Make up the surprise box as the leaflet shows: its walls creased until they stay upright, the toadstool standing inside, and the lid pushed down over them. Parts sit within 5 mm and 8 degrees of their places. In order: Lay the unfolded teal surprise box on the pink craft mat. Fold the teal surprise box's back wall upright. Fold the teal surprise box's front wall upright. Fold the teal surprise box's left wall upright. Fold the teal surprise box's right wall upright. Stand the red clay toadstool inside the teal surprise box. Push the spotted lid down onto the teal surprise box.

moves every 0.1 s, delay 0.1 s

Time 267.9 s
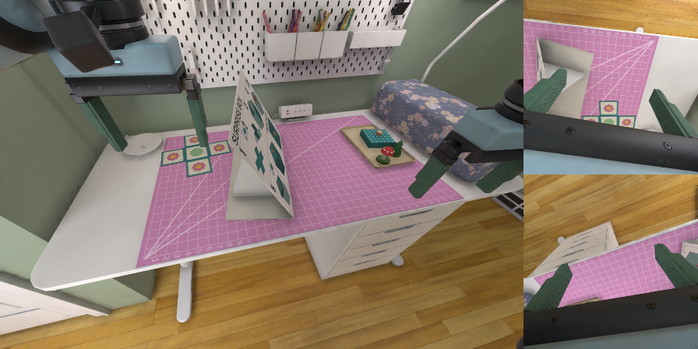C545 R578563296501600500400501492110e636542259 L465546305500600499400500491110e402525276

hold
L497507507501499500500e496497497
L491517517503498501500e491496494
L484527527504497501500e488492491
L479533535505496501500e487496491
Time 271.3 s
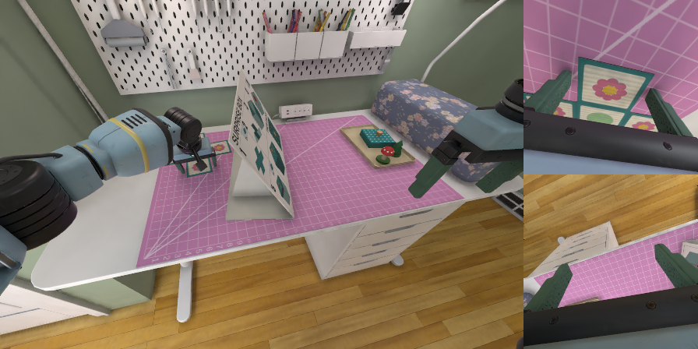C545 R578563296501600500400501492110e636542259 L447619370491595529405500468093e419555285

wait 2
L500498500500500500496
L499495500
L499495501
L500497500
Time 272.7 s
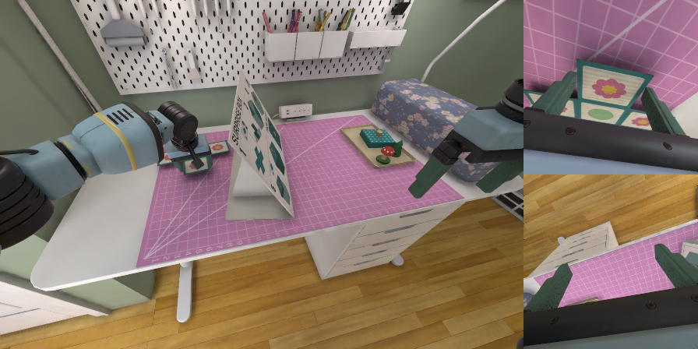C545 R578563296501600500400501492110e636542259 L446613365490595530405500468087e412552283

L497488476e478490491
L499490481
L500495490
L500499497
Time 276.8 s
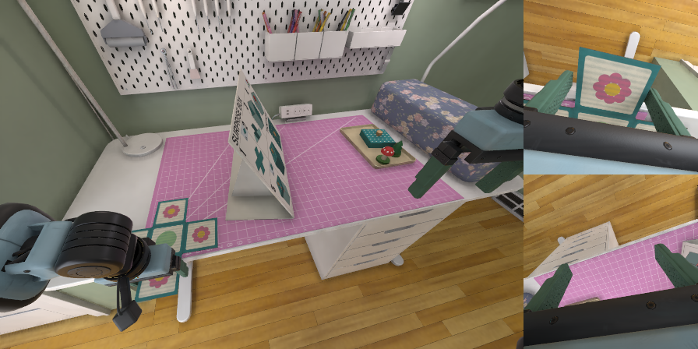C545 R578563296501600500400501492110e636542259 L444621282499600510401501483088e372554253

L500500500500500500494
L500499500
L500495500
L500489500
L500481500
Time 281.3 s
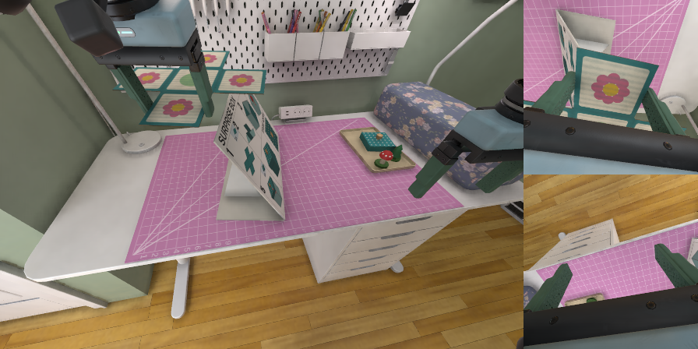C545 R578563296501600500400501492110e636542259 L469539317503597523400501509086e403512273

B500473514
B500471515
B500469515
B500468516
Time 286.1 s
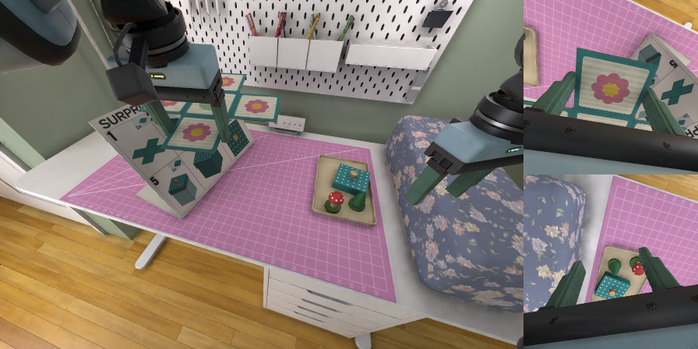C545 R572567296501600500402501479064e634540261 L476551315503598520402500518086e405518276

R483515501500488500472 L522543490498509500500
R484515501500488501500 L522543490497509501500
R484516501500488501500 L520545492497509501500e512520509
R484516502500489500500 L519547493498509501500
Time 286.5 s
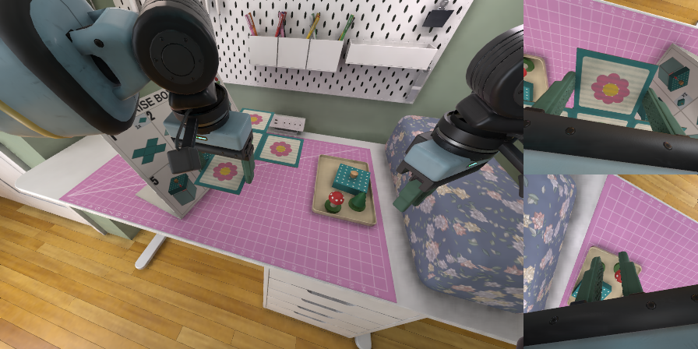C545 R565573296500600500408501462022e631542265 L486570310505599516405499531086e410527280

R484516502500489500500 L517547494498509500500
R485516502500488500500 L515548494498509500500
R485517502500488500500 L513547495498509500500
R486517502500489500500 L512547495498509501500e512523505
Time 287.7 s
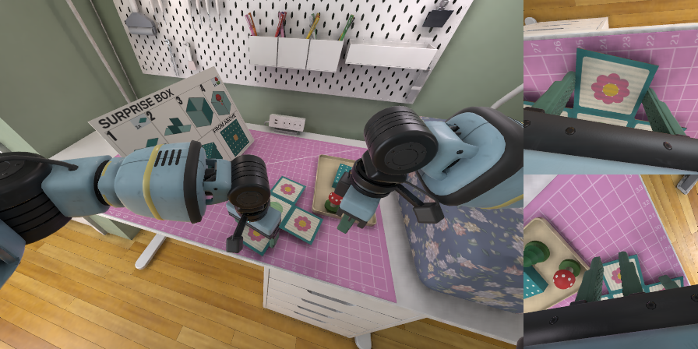C545 R546596300500600500440500420022e619553278 L498618305505600507417500555086e421552285

R496505501500497500500
hold
hold
hold
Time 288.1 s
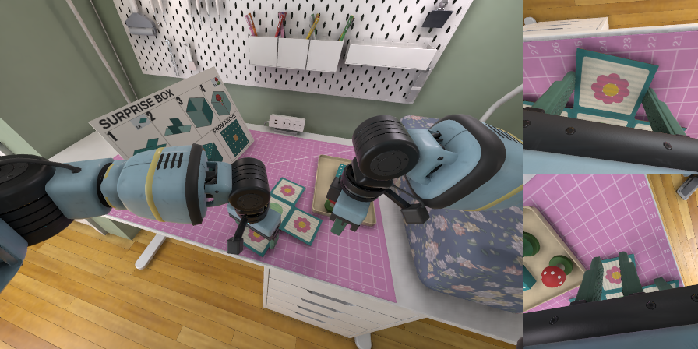C545 R544599300500600500445500417022e617555279 L498619305505600507417500555086e421553285

L500501500500500500514
L500501500500500500510
hold
hold
L500494500
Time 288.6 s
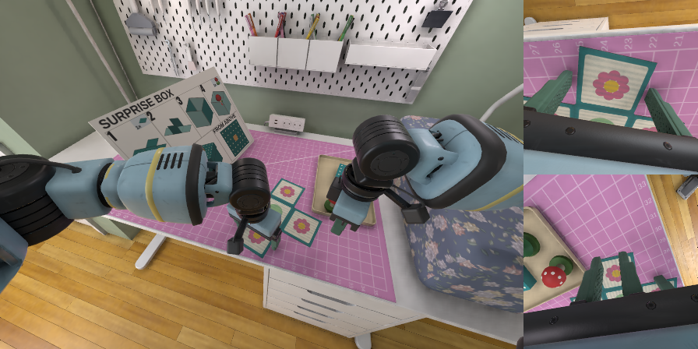C545 R544599300500600500444500417022e617554279 L498619305505600507417500555097e421553285

L500483500
L496478505500507500460
L487482513500520501460
R499501501 L482488519499528502460
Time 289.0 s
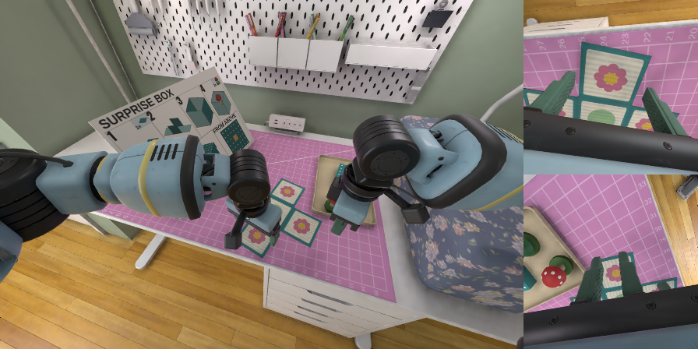C545 R544598300500600500444500417022e617554279 L498614306505600507419500559083e420550285

R498503502 L481490521499531502460e491490498
R497505503 L483491522500532502468
R496506503 L485492523500532502500
R496507504 L486493525500532502500
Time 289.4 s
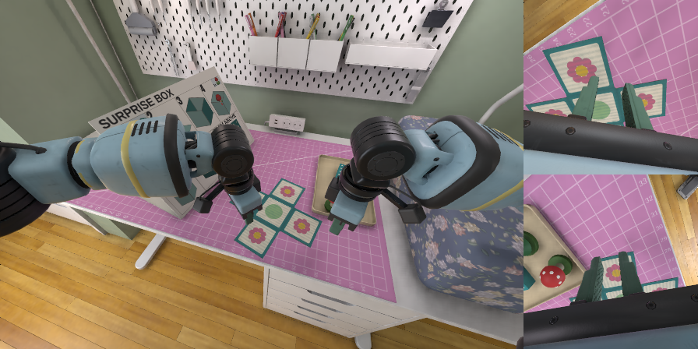C545 R543600301500600500444500417022e616555280 L490609315504600504453499588025e416546284

R495507504 L488495527500531502500
R495506504 L490497527500531502500
R495506504 L492498528500532502500e513497504
R495507504 L493499529500532502500e517497505
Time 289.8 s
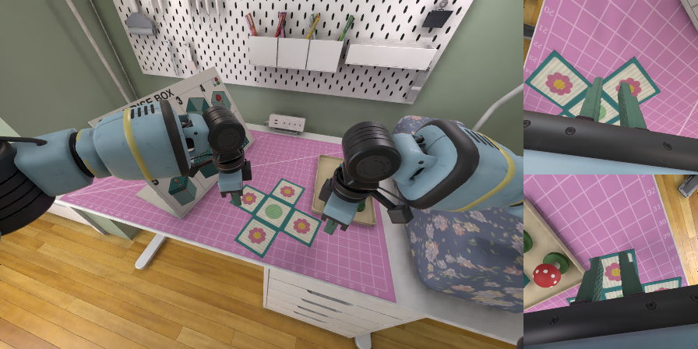C545 R541602303500600500444500417022e614557281 L484606327503600501499499600022e418546285

R495507503 L494500530500532502500e519499504
R496506503 L495501526501528502500
R497504502 L496502521501522502500
R498503501 L498501514500515501500
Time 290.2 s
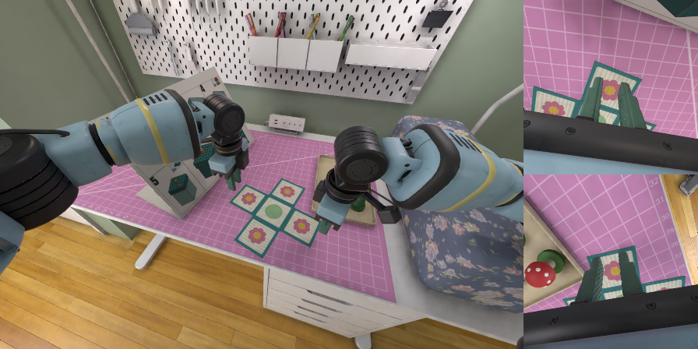C545 R539605304500600500444500417022e612558282 L481606339500600500543500590022e425545287

hold
L500500501
L500500500501500500500
hold
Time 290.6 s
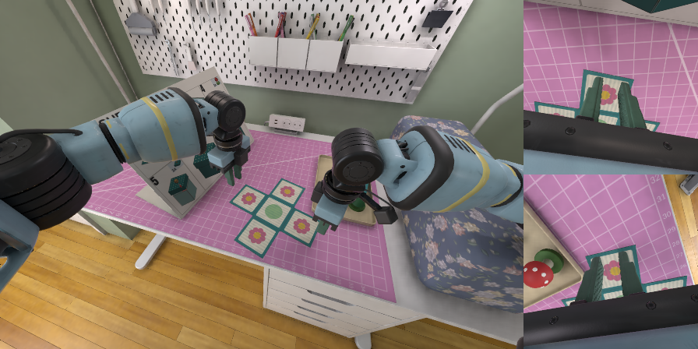C545 R539606305500600500444500417022e612559282 L481607343500600500555500584022e429546287

hold
Re501492501
Re502483502
Re502478502
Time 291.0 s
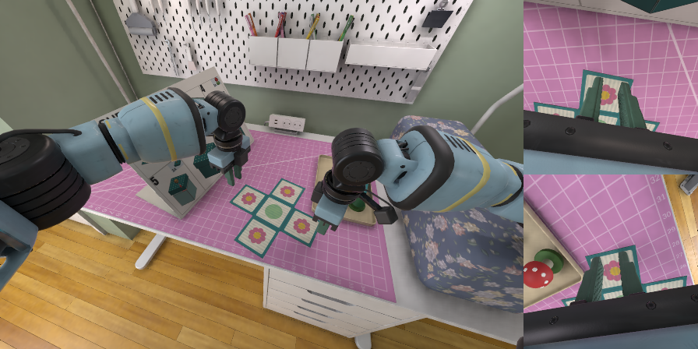C545 R539606305500600500444500417022e612557282 L481606343500600500555500584022e428546287

Re501477502
Re500476502
Re498477502
Re498478501
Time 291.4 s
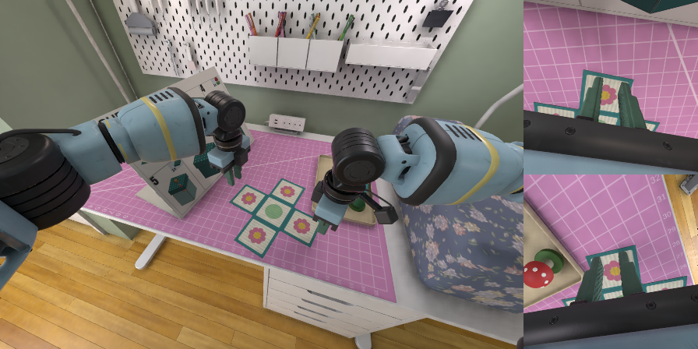C545 R539606305500600500444501417022e613547283 L481606343500600500555500584022e428546287

hold
L500501500
hold
hold
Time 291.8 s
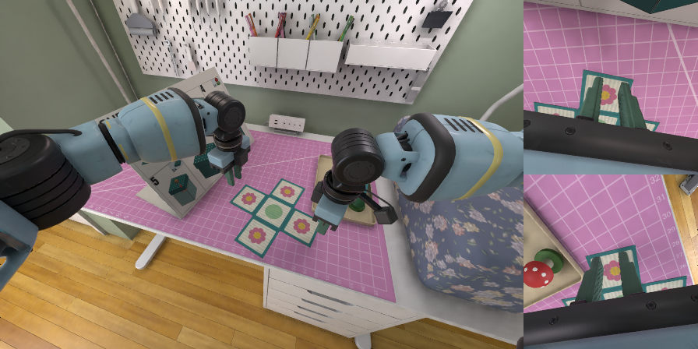C545 R539606305500600500444500417022e612542284 L481607343500600500555500584022e428546287

hold
R506519500500499500500e503507498 L496519503500499500500
R511537499500498500500e506514496 L493537505
R508535500 L496537503499499501500
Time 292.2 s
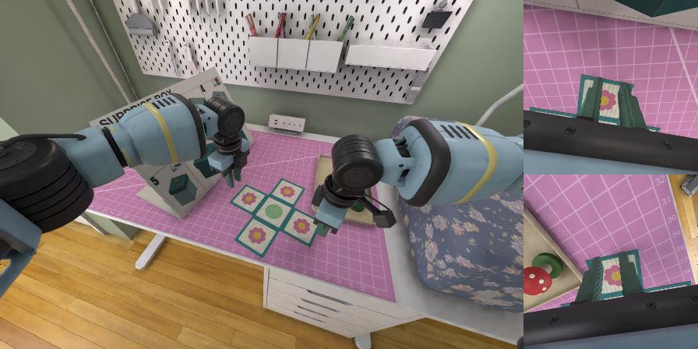C545 R541612305500600500445500416022e613543283 L480612344499600500554500584022e428548287

R501522501 L499523501
R497511501 L502511498
R494506502 L504507496
R492506504 L506507495
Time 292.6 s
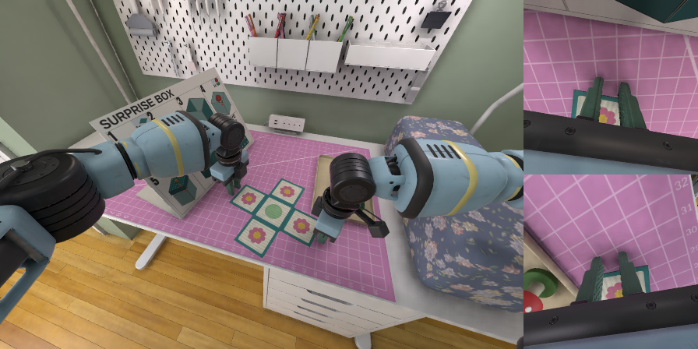C545 R541619305501600501446501416021e613547284 L479620345499600501553500585021e430553287

R491505505 L507506495
R496503503 L505503496
R498499502 L505500496
R497493502 L506493496
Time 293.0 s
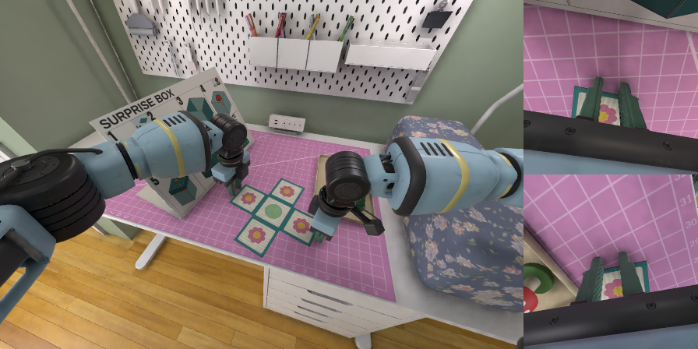C545 R540619306501600500446500416022e611547284 L480619344498600501553500585022e430553287

R497486502 L506486496
R494481503 L508481495
R493479505 L509480494e500487501
R491478507 L512481493
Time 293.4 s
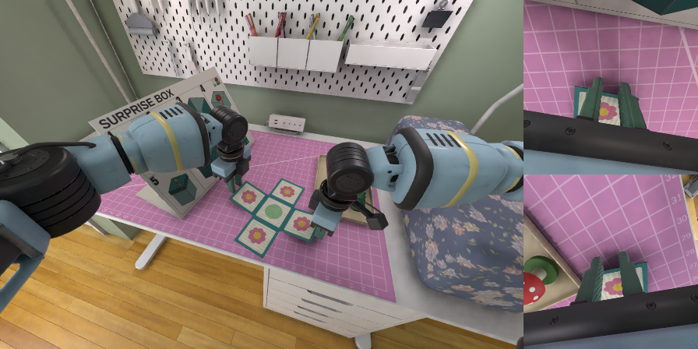C545 R539613306501600500446500416022e611545284 L481613343498600501553501585022e430551287

R490480507e494488504 L513482493
R493487505 L514484492501501501500
R496494503 L514486492503501504500
L515489491504500506500
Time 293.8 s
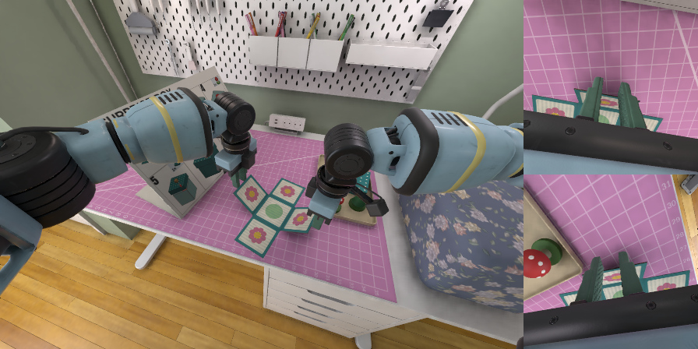C545 R536606308501600500446500416022e609541286 L486605340496600502554500584022e431545287

L516493489504500507500
L518497488504500507500
L519500486503500505500
L520503486502500503500
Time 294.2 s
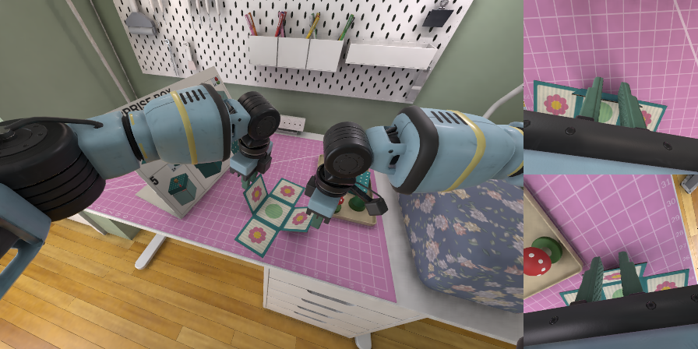C545 R536606308500600500446500416022e609541286 L493603335486599509554500584022e436542288

L522505486e516499500
L521508487498500498500
L518513488496500495500
L516516490495500492500
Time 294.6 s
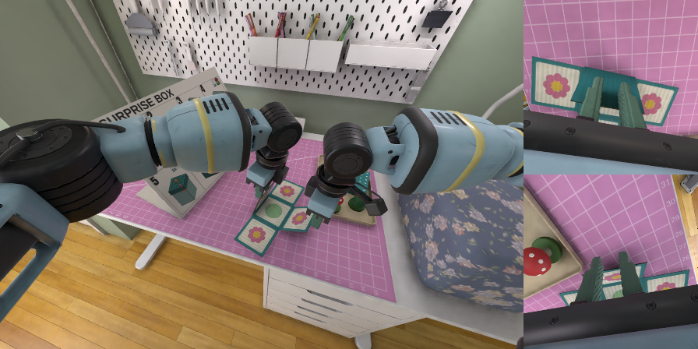C545 R536606308500600500446500416022e609541286 L502606329487599508554501584022e442542288

R500501500 L514515492495500491500
R503504498 L511517493496500493500
R507509496 L509518495497500495500
R509514494 L506518496498500497500
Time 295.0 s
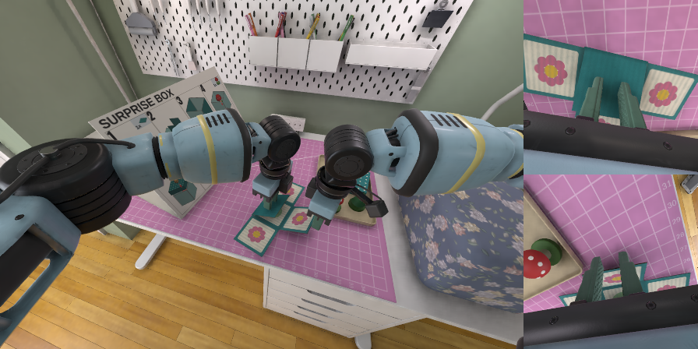C545 R537607308500600500446500416022e609541285 L507613326497600501554500584022e442548288

R510518494 L504517498
R509513494 L501510499
R507506495 L500505500
R504500498
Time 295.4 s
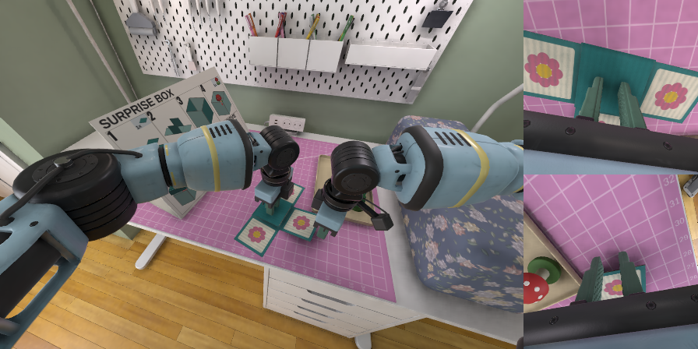C545 R541613305500600500446500416022e613545283 L509617325499600500554500584022e443552288

R501497500
R500497501
L499503500
L497494501
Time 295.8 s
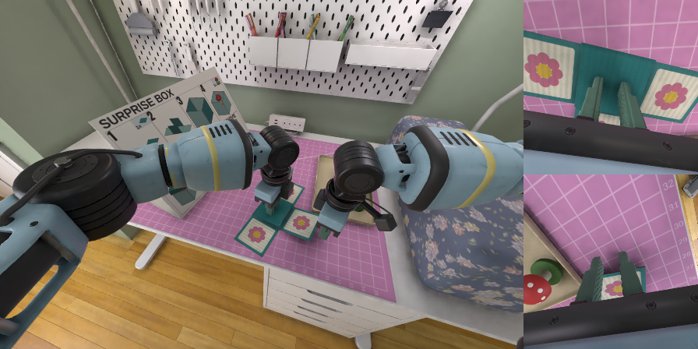C545 R541612305500600500446500416022e614544283 L509617325500600500554500584022e443552288

L494483503e495487501
L489476507
L483477510
L479485513
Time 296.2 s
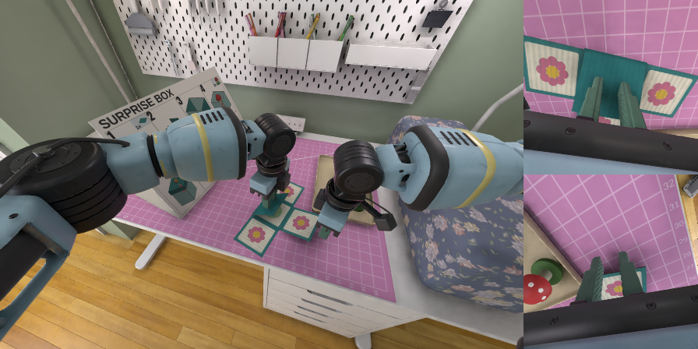C545 R541612305500600500446500416022e614544283 L505610327499600500554500584022e440548288

R500500500 L477491515499500499500
L478501514496500493500
L481508512493500488500
L488507507494500491500
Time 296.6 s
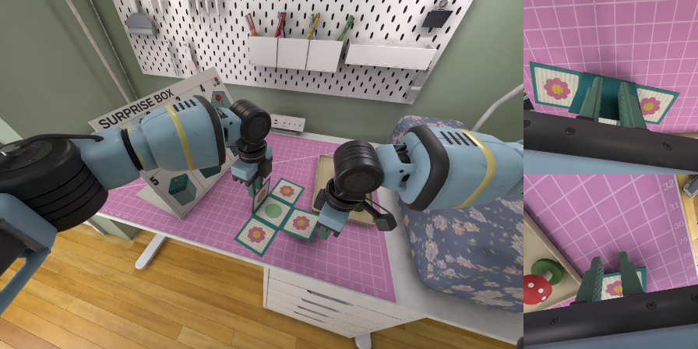C545 R541612305500600500446500416022e614544283 L496608333506600496554500584022e433548288

L497502502
L501500500
hold
hold
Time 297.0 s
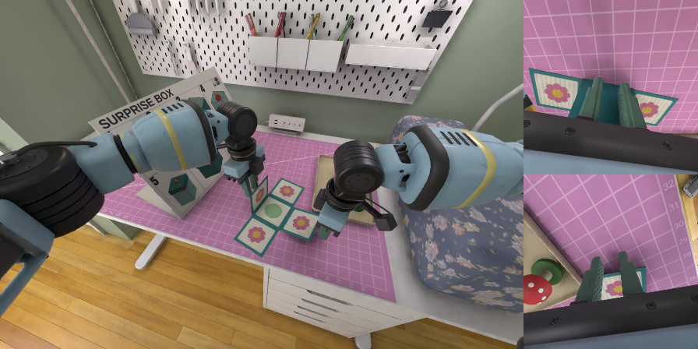C545 R541612305500600500446500416022e614544283 L494609334512599492554500584022e430551287

R498508501 L501510501496500493500
R497515502 L502519502491500486500
R496515503 L503521500490500484500
R495509503 L507515497491500485500
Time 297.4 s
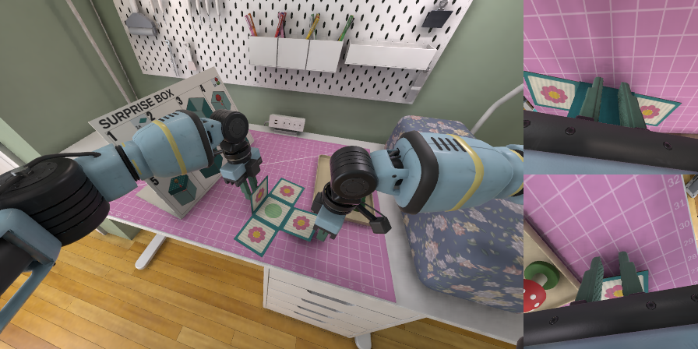C545 R540616305500600500446500416022e613546283 L495614335524596484554501584022e430555286

R495503503 L508509495492500487500
R495499503 L507504496493500490500
R496492503 L504501498496500494500
R495485504
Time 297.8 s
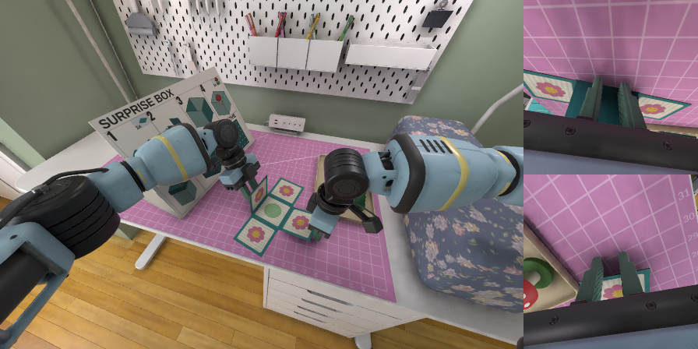C545 R538617307500600500446500416022e611547284 L498618333540587473554501584022e431563285

R492481505e492488505
R489480506500500499500 Le498497500
R488481508497500495500
R488483509494500490500
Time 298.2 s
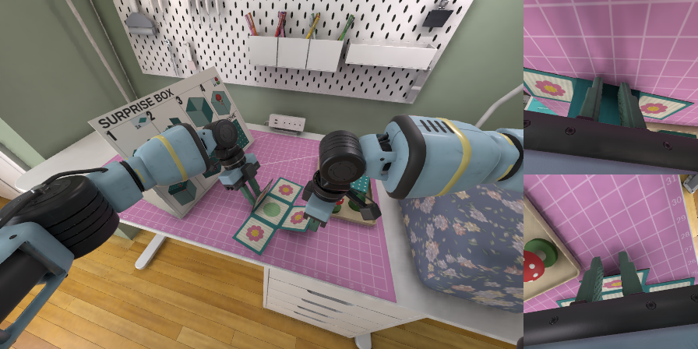C545 R535609309502600500446501416022e608543286 L498618333541587473554500584022e430563285

R486485509492500487500
R484486510491500486500
R483491511491500486500 L499500500
R484497510493500488500 L498501501
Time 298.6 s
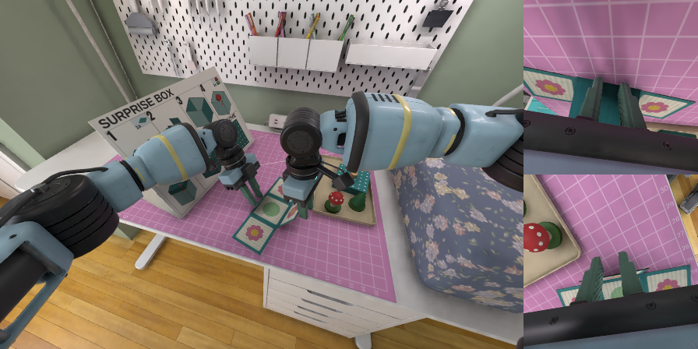C545 R528602313521597487446500416022e591538294 L498618333541587473554500584022e430562285

R483503510496500493500 L498501502
R482508511 L499500501
R482509512501500501500
R483510512503500504500
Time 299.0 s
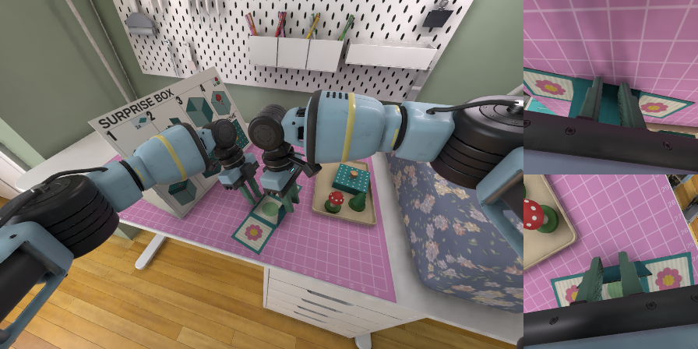C545 R520603318529594482446500416022e575540297 L497618333541587473554500584022e430562285

R486515510506500509500e502505500
R488519509509500513500
R490524508510500516500 L500501501
R490519508510500516500
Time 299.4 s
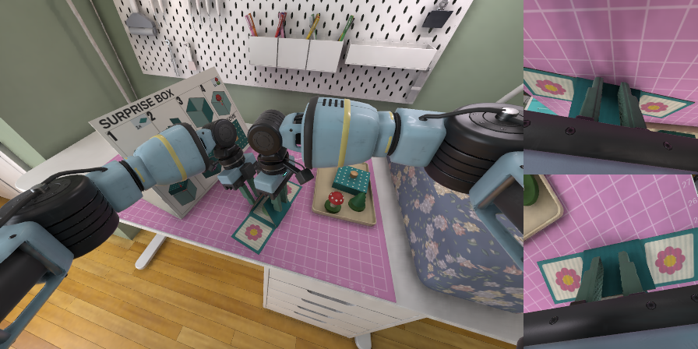C545 R514610323515599492446501416022e575542298 L497618333541587473554500584022e430562285

R492519505507500511500
R494519503504500506500
R497512501502500503500
hold
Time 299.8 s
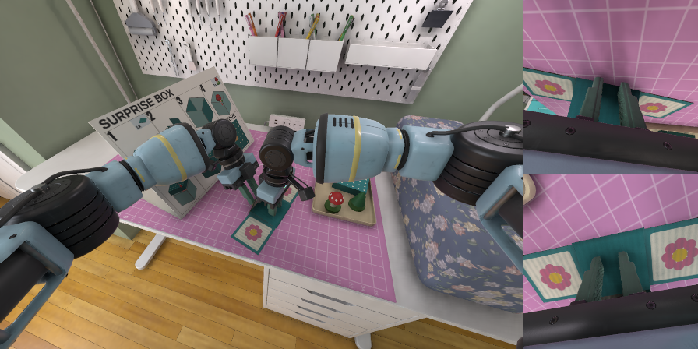C545 R511617325501600501446501416022e581548297 L497618333541587473554500584022e430563285

R500503500
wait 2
R501501500
R503492498
R507481496e508487499 L499499500500500501500
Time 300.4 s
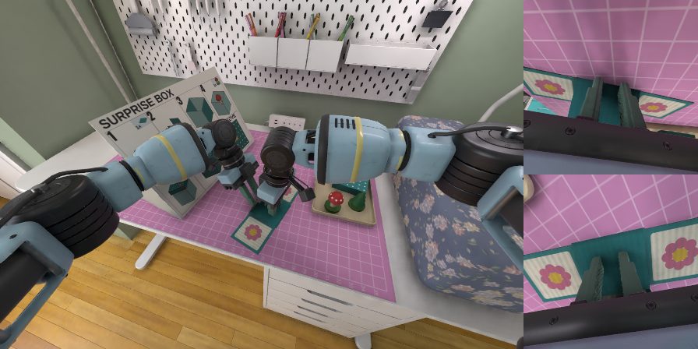C545 R511617325500600501446501416022e582548297 L497618333541587473554500584022e430563285

R512476493e514482497 L496495502503500504500
R518478490e520486495 L492491505506500509500
R522484487 L489487507508499513500
R524491486499499500500 L488484506509498515500
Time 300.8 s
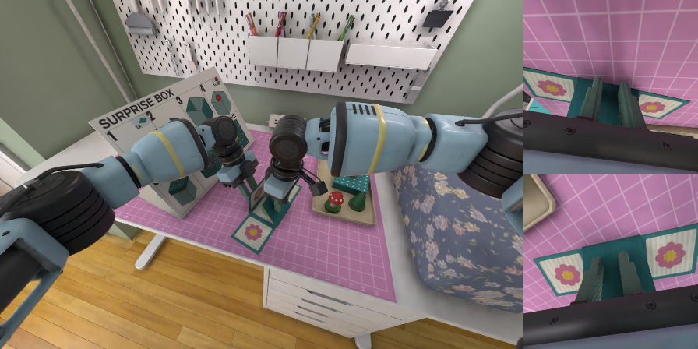C545 R516608322500600501446501416022e588542295 L495616334535591477554500584022e430560286

R524491490499493500500 L487481504509496515500
R522491495500486500500 L487480501508493515500
R520492501500482500500 L487481497507489513500
R517493506500482499500 L489484492505486511500e490480499
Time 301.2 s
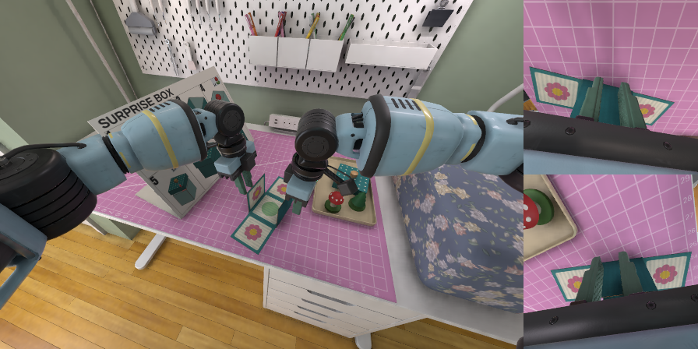C545 R526604317500600501455501411022e599540291 L489607336515599491548501588022e427550287

R513495510500483499500 L491489488503484508500e489484498
R510496512499483500500 L493493486501482505500e490490498
R508497513499482500500 L494497485500481503500
R507497514500482500500 L496498485500481502500
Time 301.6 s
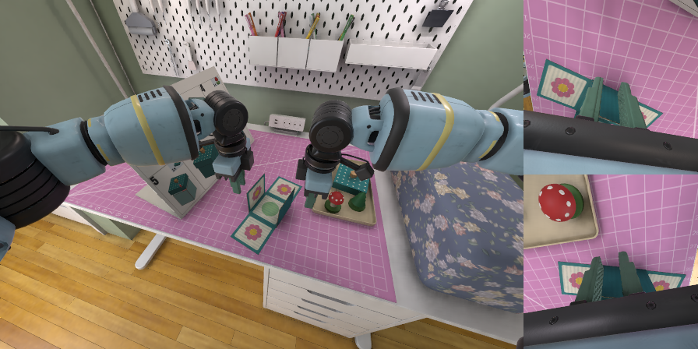C545 R533601321500600500481500402022e602540289 L485602331503600499526500597022e422544286

R505498514501482500500 L498498483500481501500
R504498513501484500500e498498501 L499498484500482501500
R502499509500490500500e496497502 L499499490500489501500
hold
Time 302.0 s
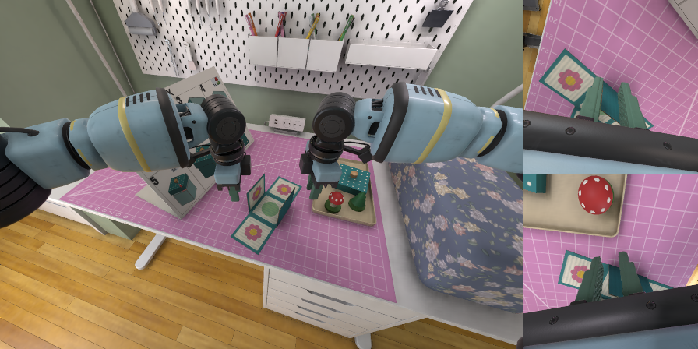C545 R535600327500600501507501400022e602539289 L484601324501600500498500600022e417543285

hold
hold
R499502510500491500500 L500501489500490500500
R497503521500481500500 L500502479500480500500e491497497
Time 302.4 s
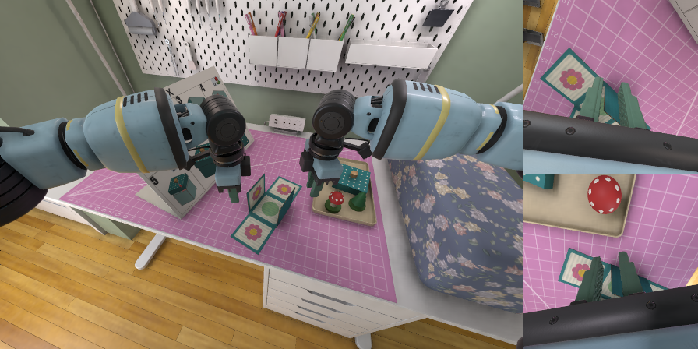C545 R535600328500600500510500401022e602539289 L484601323500600500495500600022e417542285

R496504527500476500500 L501503475499475500500e489497496
R495505528501475500500 L501503474499473500500e491499497
R494507528501474500500 L503504473499473500500e494501498
R492506528500474500500 L506504474500473501500e497501499
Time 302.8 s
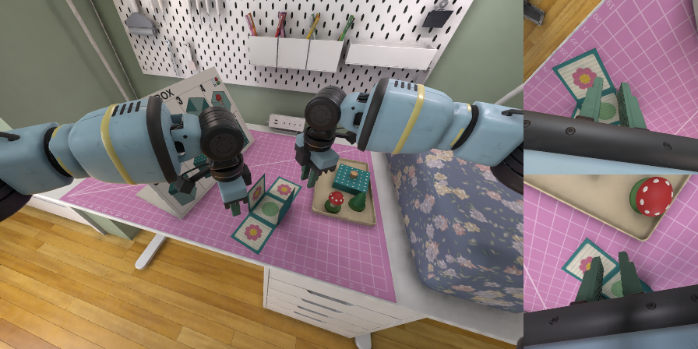C545 R534602339500600500542500409022e595541292 L484603313500600500460500592022e413542284

R490505527500474500500 L508506474499473501500e503502501
R489506525501475500500 L510508475499473500500e503503501
R489506522501478500500 L509507478500476500500
R491505517501482500500 L507506483500481500500
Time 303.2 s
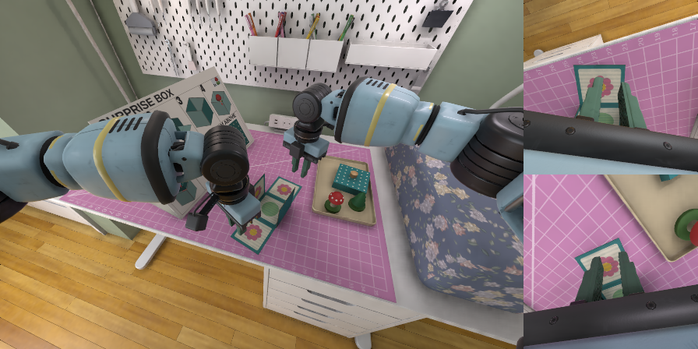C545 R530605350499600500573500432022e584543296 L488605302500600500427500568022e413543284

R495503509501490500500 L505503491499490500500
R498501503 L502501497499497500500
hold
hold
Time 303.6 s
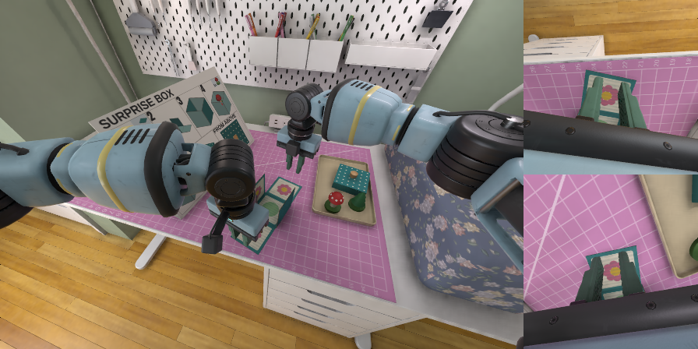C545 R527606355499600500584501446022e578545297 L490607297500600499416500554022e414544284

R502518505 L496519497
R503535508 L493535495
R500535505 L495534496
R498521502 L499523500e500509500
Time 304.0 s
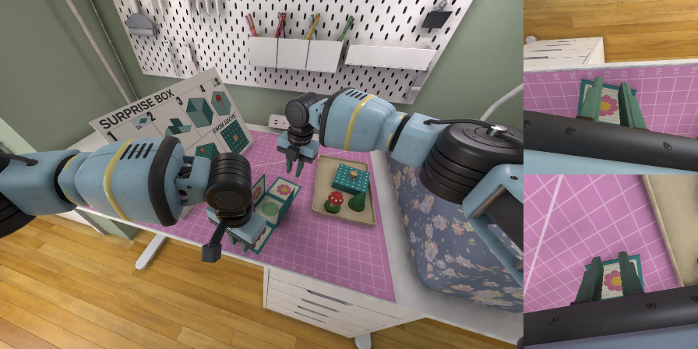C545 R528614357500600500584500445022e576549297 L488615296500600499416500554022e413549284

R498511498 L501512502
R497505496 L502505505
R495505494e501498500 L503505507
R495504493 L504505508
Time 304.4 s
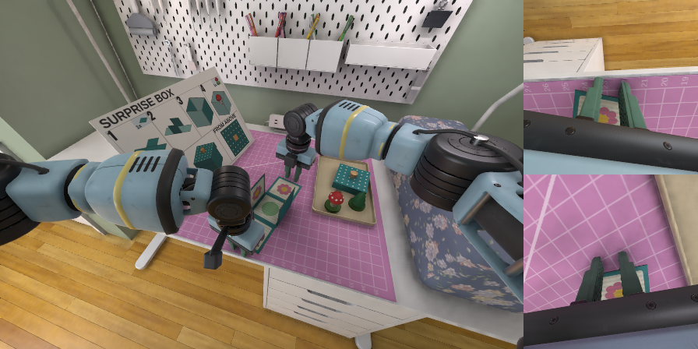C545 R527619358500600501584501445022e575552298 L488619296499600499416500554022e414550284

R496502494 L503502505
R497498496 L502499504
R497492496 L502493505
R496486495 L503486505
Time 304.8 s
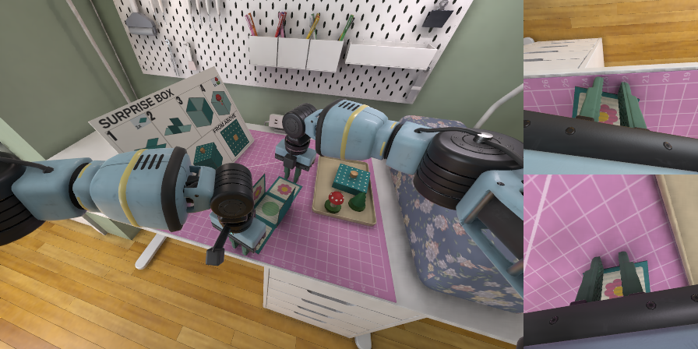C545 R527618356500600502584501445022e575551297 L488619297499600498416500554022e414550284

R495483493 L504480506
R494482492 L505479507
R493481491 L506479509
R493482491 L507481511
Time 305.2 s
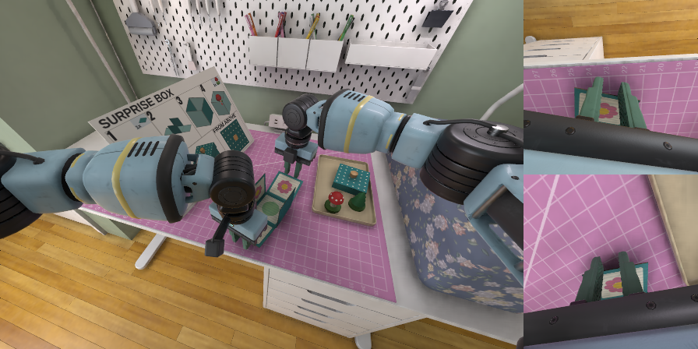C545 R526611355500600502584501445022e577547297 L489612298499600498416500554022e415547284

R495488493 L507483512499500501500
R497495496 L508486512496500503500
L509489513494500504500
L510491515493500504500
